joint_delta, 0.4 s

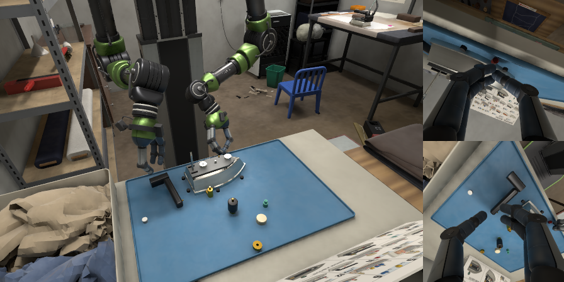R joints -13 -14 121 -30 -80 -134, 416 -198 958, 0 -1 -100, -82 58 0, 22, tips 0 -20 146, 12 19 147, -12 19 147. L joints -73 -23 99 -41 -97 12, 301 53 840, 73 -16 -66, -5 95 -29, 0, tips 0 6 143, 12 -4 145, -12 -4 145. Torso joints 749. Base. Camera 975 -220 1419, -76 26 -59, 36 93 -4

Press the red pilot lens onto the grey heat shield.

Rt500500500i500500500m500499500 L486484501493535542500t500501500i500498500m500498500 B500500500
